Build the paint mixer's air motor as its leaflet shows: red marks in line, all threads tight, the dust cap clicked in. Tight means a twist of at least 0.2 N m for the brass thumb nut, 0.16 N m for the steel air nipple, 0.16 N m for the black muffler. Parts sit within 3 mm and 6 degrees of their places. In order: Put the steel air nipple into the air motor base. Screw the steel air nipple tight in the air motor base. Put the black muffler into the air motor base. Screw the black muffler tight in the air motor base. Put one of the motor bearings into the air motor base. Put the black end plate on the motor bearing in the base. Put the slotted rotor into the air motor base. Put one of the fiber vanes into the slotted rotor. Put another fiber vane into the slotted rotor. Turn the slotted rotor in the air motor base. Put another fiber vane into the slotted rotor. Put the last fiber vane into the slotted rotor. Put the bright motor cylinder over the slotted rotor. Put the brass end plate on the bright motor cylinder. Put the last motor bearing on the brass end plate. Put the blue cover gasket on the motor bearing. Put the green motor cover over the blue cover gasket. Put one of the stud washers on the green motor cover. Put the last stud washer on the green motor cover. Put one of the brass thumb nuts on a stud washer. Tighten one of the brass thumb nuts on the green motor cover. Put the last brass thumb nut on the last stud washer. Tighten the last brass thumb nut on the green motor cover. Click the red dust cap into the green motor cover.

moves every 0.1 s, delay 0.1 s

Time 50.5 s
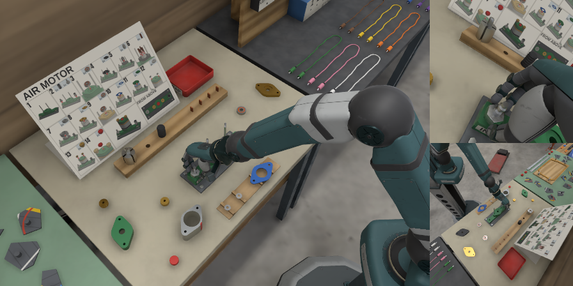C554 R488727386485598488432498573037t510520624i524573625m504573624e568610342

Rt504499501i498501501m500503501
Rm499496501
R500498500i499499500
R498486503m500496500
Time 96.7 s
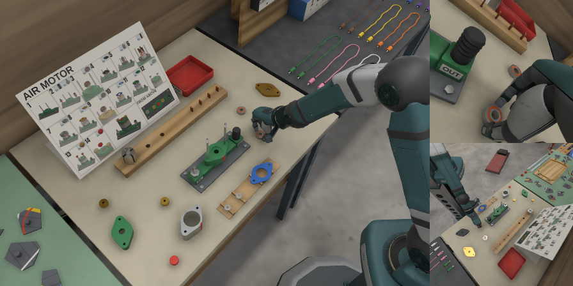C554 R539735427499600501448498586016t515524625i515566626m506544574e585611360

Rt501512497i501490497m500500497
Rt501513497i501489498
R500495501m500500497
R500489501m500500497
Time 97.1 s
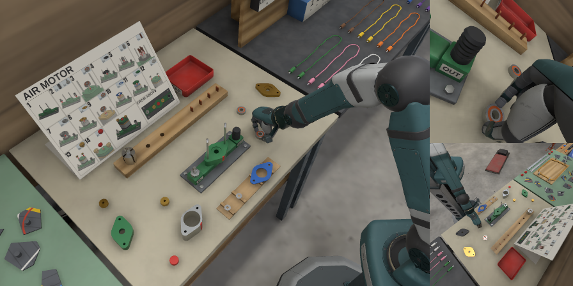C554 R539735427499600501448498586014t515525624i515565625m506544572e585611360

R500489500i502489497m500500497
Rm500500497
hold
Rm500500497
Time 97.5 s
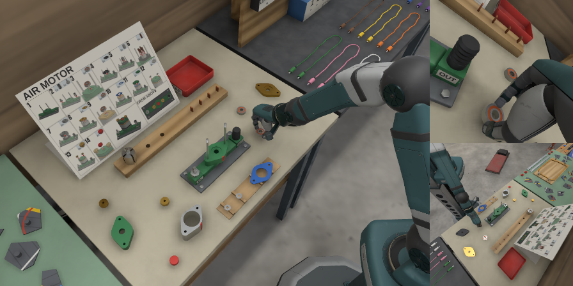C554 R539732427499600501448498586014t515526624i516565625m506544568e586609359

R500499500
R495490496501498500500
R488478492501496499500m500500497
R482465488501493499500
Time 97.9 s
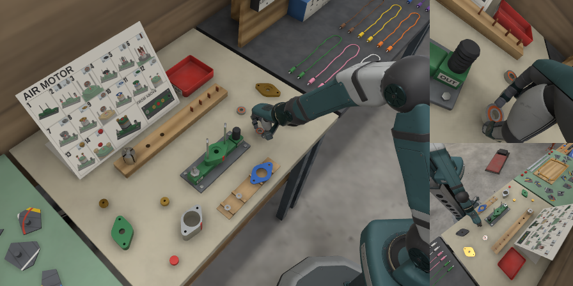C554 R538729427499600502447498585014t515526624i516565625m506544566e586609358

R477456485501492498500
R474453482501491498500m500501499
R471452479501490499500
R470453479501490499500
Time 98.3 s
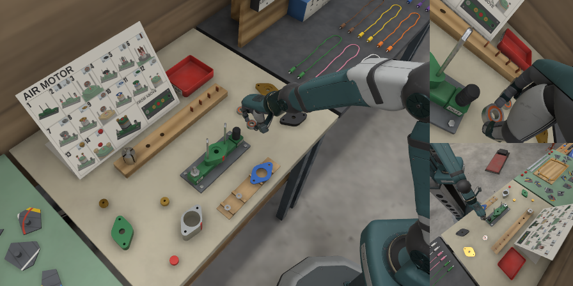C554 R528709419501600504436497577014t515526624i516565625m506545563e589600344

R470454480501490498500
R469460479501489498500
R467470476501488498500
R466491475502488498500
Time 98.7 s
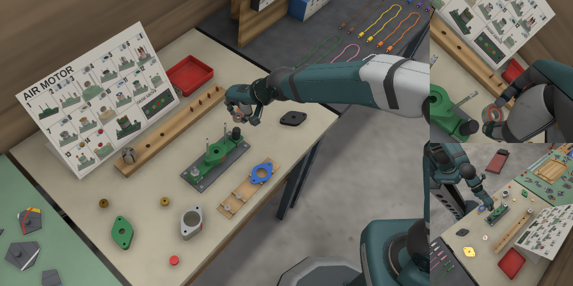C554 R517694412503600506426498567014t515526624i516565625m506545563e591597338

R467512477502489499500
R477534484501493499500
R489547492
R496544496500499500500
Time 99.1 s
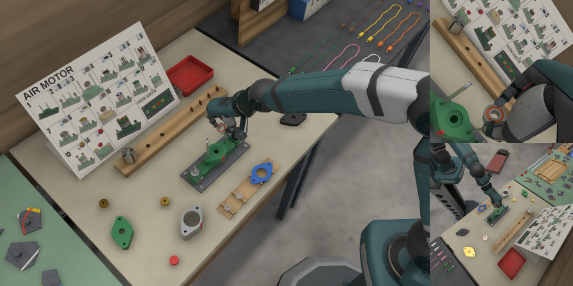C554 R507701405504600509418498557014t515526624i516565625m506545563e586599337

R498531496
R495515495501499501500
R493506495500498500500
R494504496500498500500
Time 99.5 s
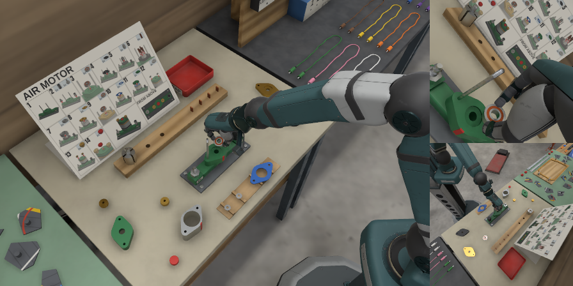C554 R505713403504600509417498556014t515526624i516565625m506545563e580603342

R497507498
R499510498
R500511499
R500512499
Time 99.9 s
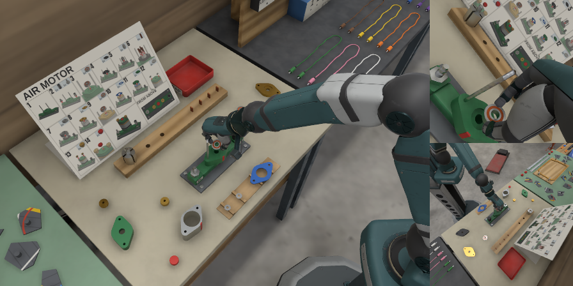C554 R504716403503600509416498555014t515526624i516565625m506545563e578604343

R501512500
R500509500
hold
R500500500
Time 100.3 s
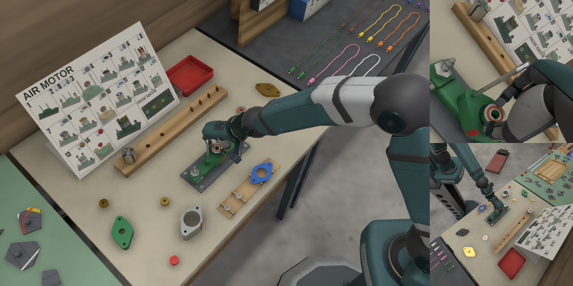C554 R504720403503600509416498555014t515526624i516565625m506545563e576606344

hold
R500499500
R500490500t502512498
R500479501
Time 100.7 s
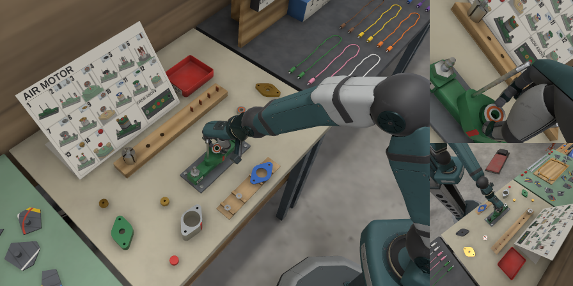C554 R504719403503600509416498555014t515526624i516565625m506545563e576606344

R503479502500501500500
R505486503
R506490503500501500500
R505488503500501500500
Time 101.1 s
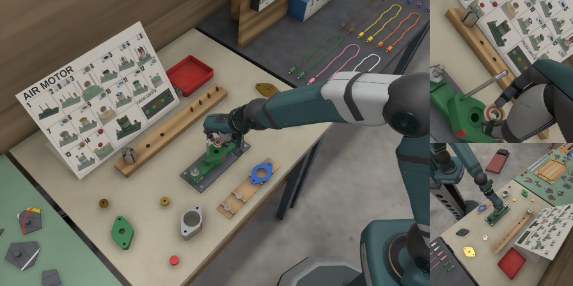C554 R505712403503600509417498556014t516526625i516565625m506545563e580603342

R504476502
R502461502499501500500
R508453506499504501500
R517456512498507501500
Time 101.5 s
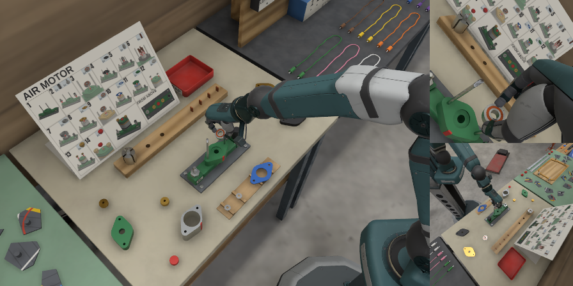C554 R506700404503600509418498557014t516526625i516565625m506545563e584600338

R528476519497511502500
R535499525497514502500
R537523526497514502500
R535538525498513502500
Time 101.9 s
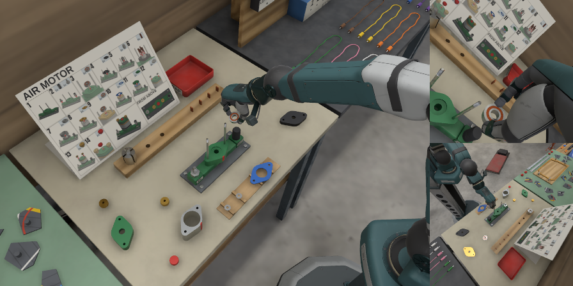C554 R518694412501600504428498570014t516526625i516565625m506545563e592597336

R532546523499512502500
R531547521499512503500
R529548519499511502500
R526549517499510502500
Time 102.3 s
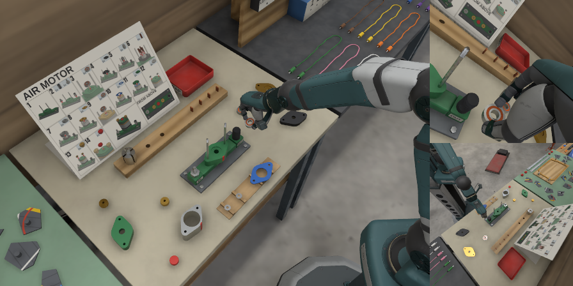C554 R530712420498600502442497581014t516526625i516565625m506545563e590600344

R520540514499508502500
R514528510500505501500
R509516505500503500500
R506512503
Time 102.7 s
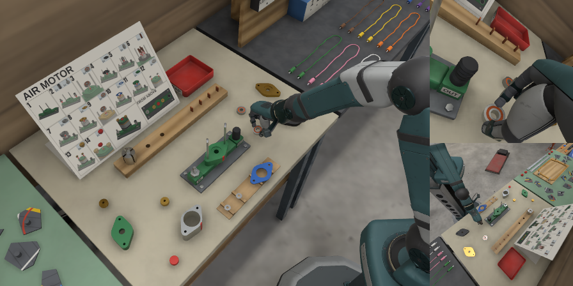C554 R537727425496600501450497586014t516526625i516565625m506545563e587606354

R503510502500501500500
R501509501
R500509500
R501510499
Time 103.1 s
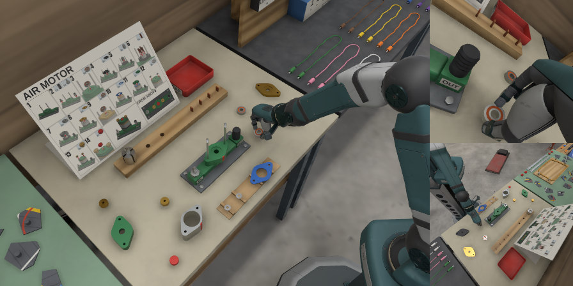C554 R538731426496600500451497587014t516526625i516565625m506545563e585609358

R500510499
R500509500t501510497i501491497
R500506500t500504499i500496499
R500503500t500499500i500501500
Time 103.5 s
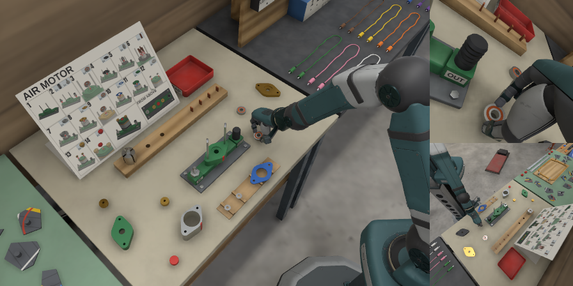C554 R538735426496600500451497587014t516526625i516565625m506545563e584610359

Rt500497500i500503500
Rt500495500i500505500
Rt500489500i500511500m500499504
Rt500489500i500509500m500498507
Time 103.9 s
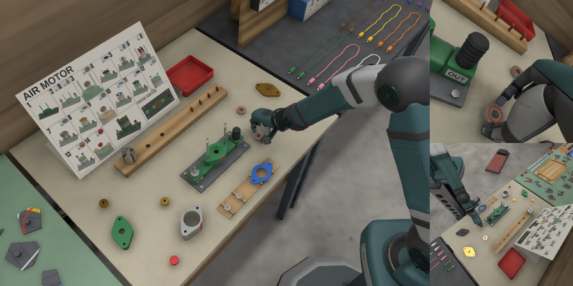C554 R538735425496600501451497587019t516523624i516570625m506545563e584611360

Rt500490500m500499509
hold
Rt499497499m500501504
Rt499499499m500500503
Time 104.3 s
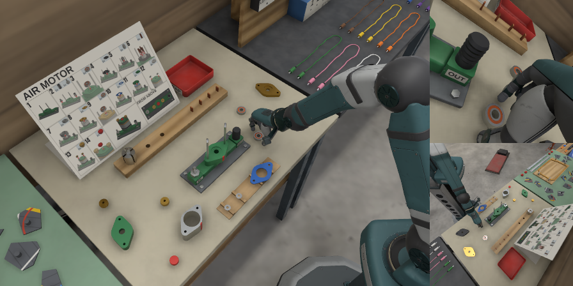C554 R538735425496600500451497587033t516513624i516577625m506543572e584611360

Rt499501500
Rt500504500
hold
Rt500504500
R500499500
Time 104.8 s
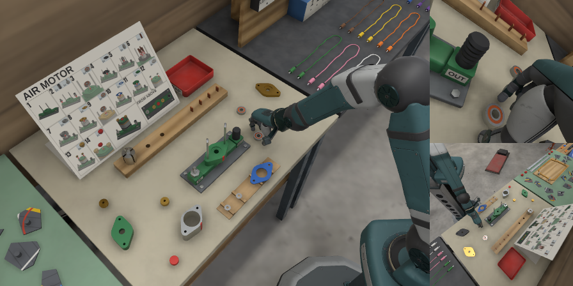C554 R538735425496600500451497587031t515514624i516577625m506543574e584611360

R500493500
R500487500501498499500
R500488500501497498500
R500495499501497497500
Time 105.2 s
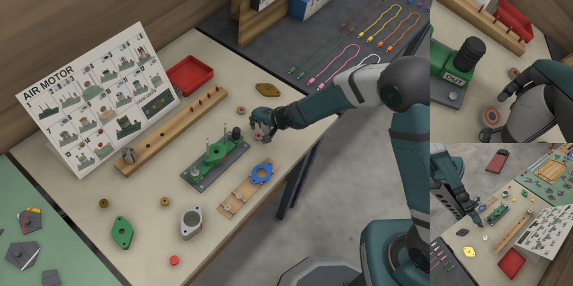C554 R538732426496600501450497587029t515516624i516577625m506543574e585609358

R500499500500498498500
R500500500500499499500
hold
hold
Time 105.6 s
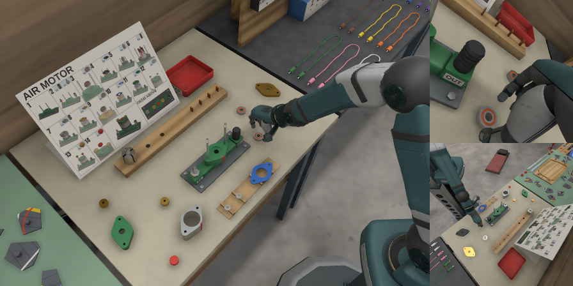C554 R538731426499600502447498585029t515517624i516578625m506543574e586609357

R501508499
R501514498
R501513499
R500506500
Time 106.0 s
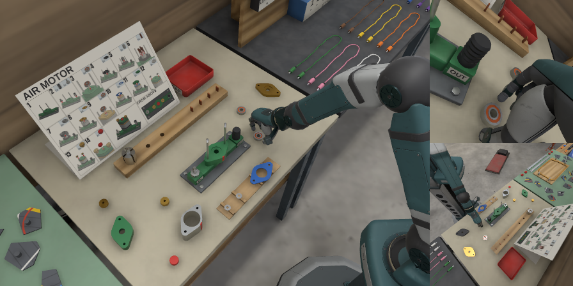C554 R538735425499600502447498585029t515517624i516578625m506543574e585610359

hold
hold
Rt500504500i499496500
hold
Ri500495500
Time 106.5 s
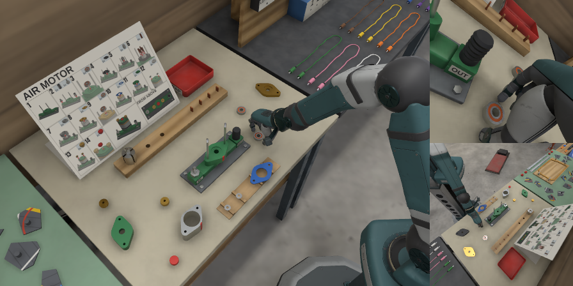C554 R539735425499600501447498585028t515517624i515577625m506543574e584611359

Rt500504500i500495500
Rt500504500i500495500
Rt500504500i500495500
Rt500499500i500495500
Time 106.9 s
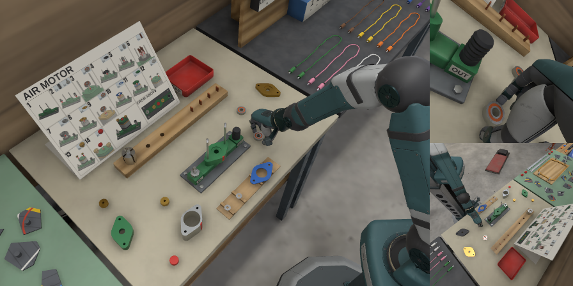C554 R539735425499600501447498585023t515518624i515571625m507543574e584611359

Rt500499500i500495500
Ri500495500
Ri500495500
Ri500495500
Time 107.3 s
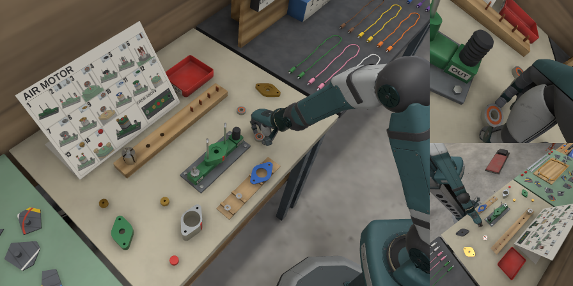C554 R538735425499600501447498585021t515518624i515566625m507543574e584611359

Ri500495500
Ri501494500
Rt500502500i500498499
Rt501507499i501495498m500500499
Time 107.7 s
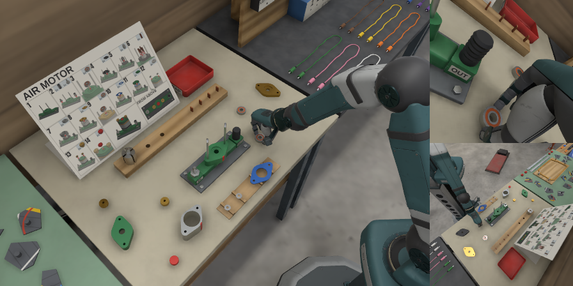C554 R538735425499600501447498585019t515518624i515561626m507543574e584611359

Rt501512499i502492497m500500497
R500500500t501514498i502489497
R500494500m500500497
R500488501t501514497i501488496m500500497
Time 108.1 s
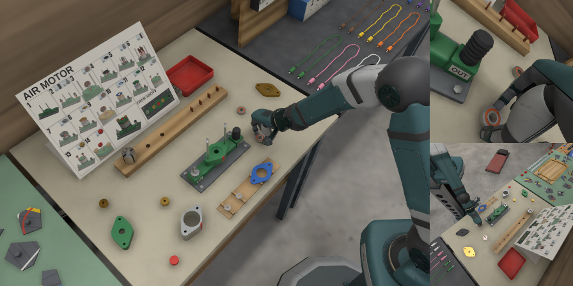C554 R539735425499600501447498585017t515520624i516560625m507543572e584611359

R500489500t501513498m500500497
Rm500500497
Rm500500497
hold
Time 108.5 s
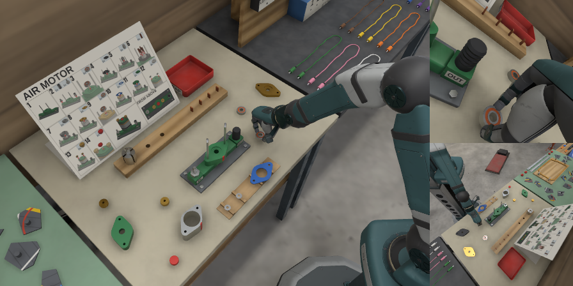C554 R539732425499600502447498585016t515520624i516560625m507543569e585609357

R500498500m500500497
R497488498500499500500
R492476495501497499500m500500497
R485464490501494499500
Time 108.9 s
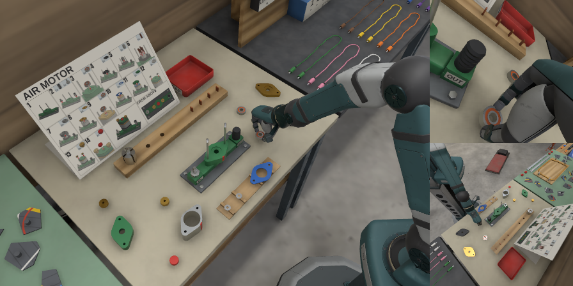C554 R538730425499600502447498585016t515520624i516559625m507544566e586608356

R479457487501492498500
R474454485500491498500m500501499
R471454484500491498500
R470454482501491499500
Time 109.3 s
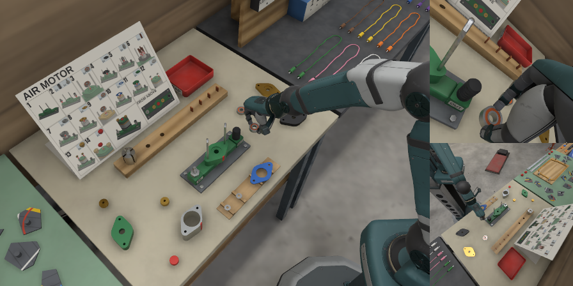C554 R531714420501600503438498579016t515520624i516559625m507544564e589601347

R469457480501490498500
R465461478501489498500
R461469477501488498500
R461490476502487498500
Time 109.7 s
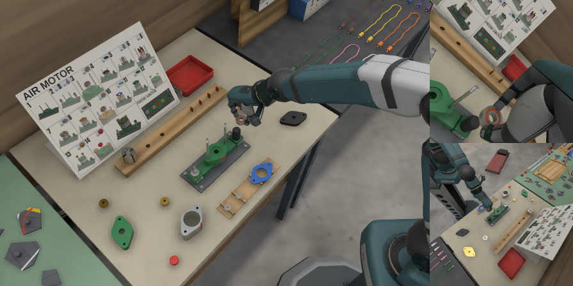C554 R518696413503600505428499569017t515520624i516559625m507545563e591598338

R466513477502488498500
R478535484501493499500
R490545492500497500500
R497541496
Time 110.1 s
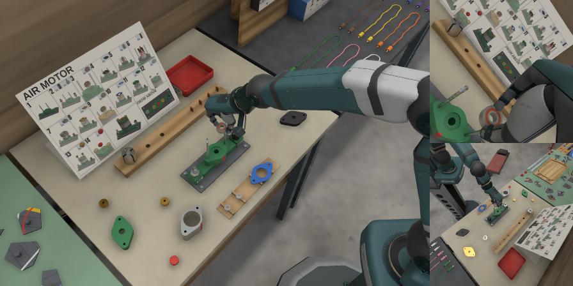C554 R506699405505600508418499557017t515520624i516559625m507545563e585600338

R497528497500499500500
R494514496
R493506495501498501500
R495505496
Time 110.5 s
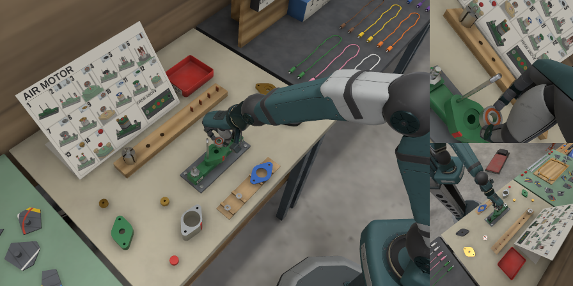C554 R504712404505600507417500556017t515520624i516559625m507545563e579603342

R497508497500499500500
R499511499
R500512500
R501512500
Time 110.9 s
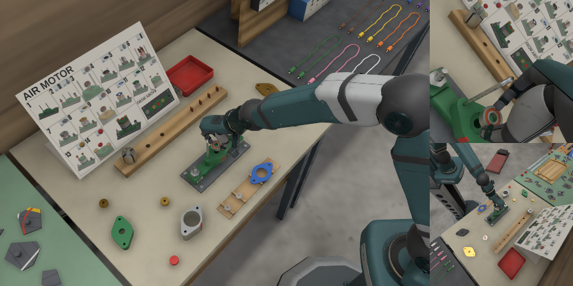C554 R502715403504600508416499554017t515520624i516559625m507545563e577605343

R501512500
R500508500
hold
hold
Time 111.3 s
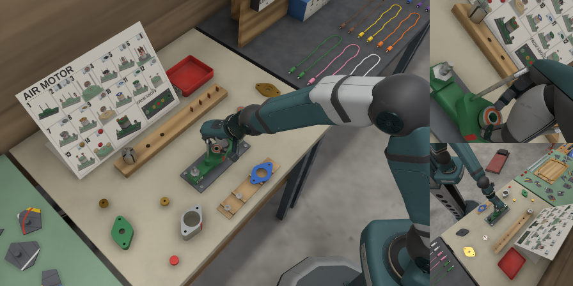C554 R503719403504600508416499555017t515520624i516559625m507545563e576606345

R500501501
R500502503
R500503503
R500503502499501499500
R500504501
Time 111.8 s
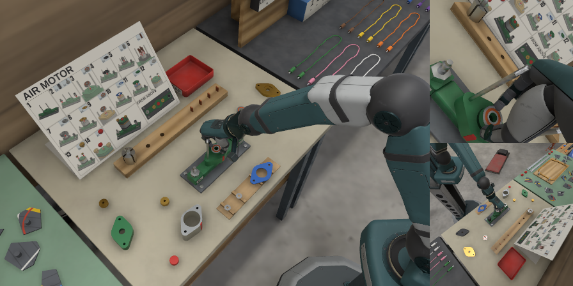C554 R502720404504600508416499555017t515520624i516559625m507545563e575607345

R500504500500500500500
hold
R500501499
R499501499
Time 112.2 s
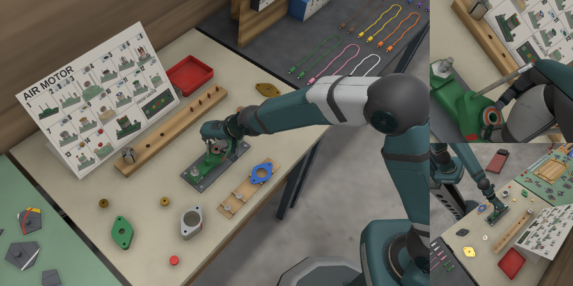C554 R502721404505600508416500555017t515520625i516559625m507545563e575607346

R498501499t501510498i501492497
Rt501503499i501497499
R499501499t500499500i500501500
Rt500497500i499503500
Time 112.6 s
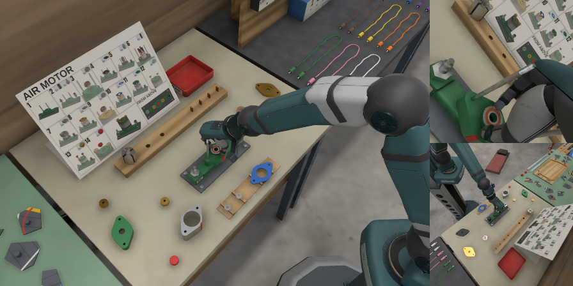C554 R502721403505600508416500555017t515520624i516560625m507545563e574608346

Rt500495500i499505500
Rt500492500i499518500m500500502
Rt501492500i500520500m500499507
R500501500t501495500i501519499m500499505
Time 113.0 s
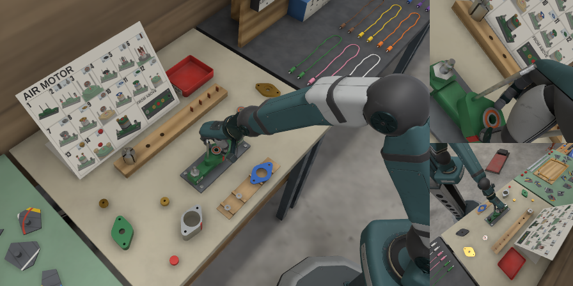C554 R502721403505600508416500555025t515515624i515565625m507545563e574608346

Rt500503500i500505500m499500506
Rt500507500i500497500m499500506
Rt500507500i500494501
Rm500500503
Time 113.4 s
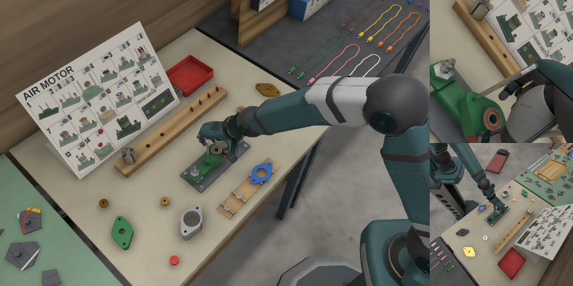C554 R502721403505600508416500555033t515513624i515580625m506544571e574608346

Rt500504500i500498500
Rt500504500
Rt500505500
hold
Rt500506499
Rt500506499
Rt500507499
R499499500
R499490500t500507499
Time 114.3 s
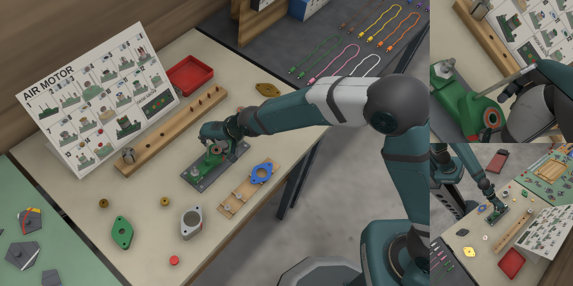C554 R502721403505600507416500555029t515516624i515576625m506544574e574608346

R499480500t500507499
R501478500t500499500
R502481501t500496501
R504489503
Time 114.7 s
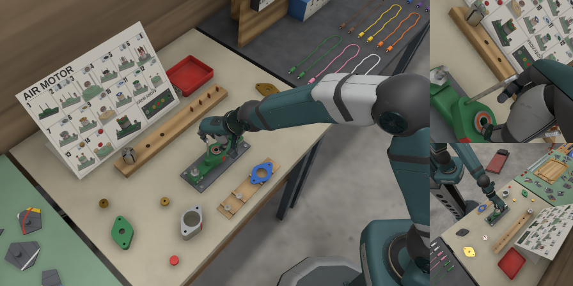C554 R502715403505600508416500555022t515522624i515576625m506544574e577605343

R506491505500501500500i500501500
R508486504500502500500
R509478505499503500500t500498500i500502500
R517474511499505501500t500498500
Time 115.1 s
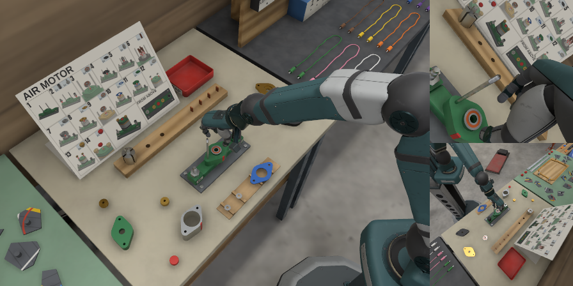C554 R505709405505600508417500556027t515518625i515576625m506544574e581602341

R528478518499508501500t500496500i500503500
R538493524499511501500
R543509527499512501500t500496500i500504500
R546519527499513501500
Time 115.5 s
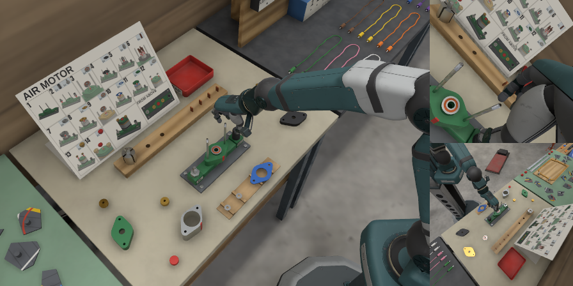C554 R514702411504600506424499565031t515515625i515579625m506544574e587599340

R548521526499513501500t500496500i500504500
R549519527499513501500
R548518530500513501500t500496500i500503500
R546518531500514501500
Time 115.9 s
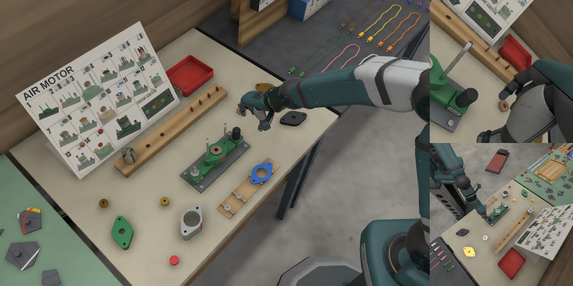C554 R533710421503600504437499578037t515511625i515583625m506544574e591600345

R545518530500514502500t501496500i500503500
R545517528499513501500i500503500
R544516527500513501500t500497500i500504500
R542516526500512501500t500498500
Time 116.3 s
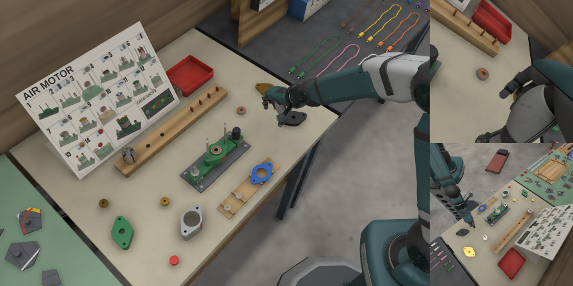C554 R550717432501600502453499588042t515507625i515586625m506544574e594602352

R540516525500511501500t500498500i500502500
R532515520500509501500
R522514515501506501500
R513516508501503500500
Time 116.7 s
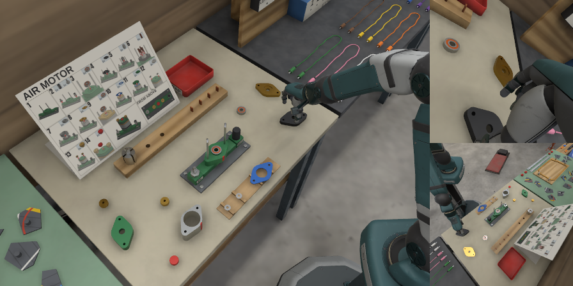C554 R565724442499600501467498594046t515505625i515589625m506544574e597606359

R508517503
R504511501
hold
R501500500
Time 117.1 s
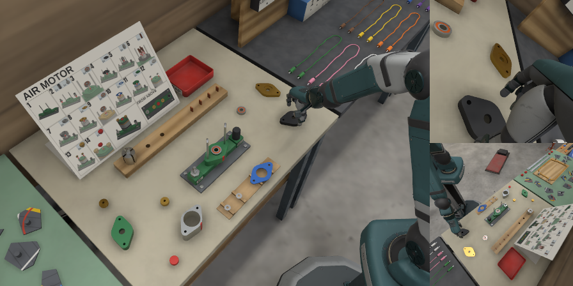C554 R569730444499600502470498595046t516505625i515589625m506544574e598609364

hold
R500502500
R500510499
R501518499
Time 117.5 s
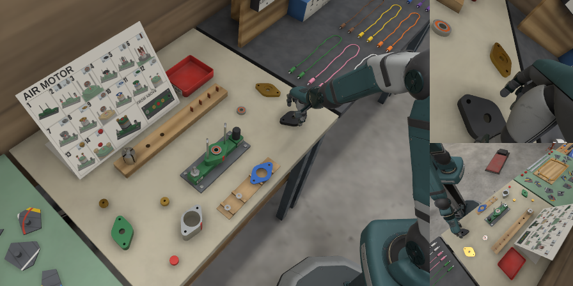C554 R569730444500600502470498595046t516505625i515589625m506544574e598609364

R501516499
R500508500
hold
hold
